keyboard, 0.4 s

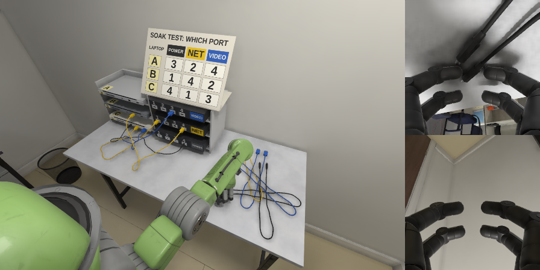R 572 400 177, 53 79 31, -50 0 86, 20, tips 18 -18 131, 18 18 130, -18 18 131, -18 -18 131. L 53 697 393, -34 91 -23, 56 0 -83, 25, tips 19 21 130, 18 -20 130, -18 -21 131, -18 21 131. Base. Head 25 41. Camera 1503, 0 66 75, 100 0 0

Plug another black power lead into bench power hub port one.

L> d4 x7 thumb 0 -5 0 index 0 4 0 middle 0 5 0 ring 0 -5 0
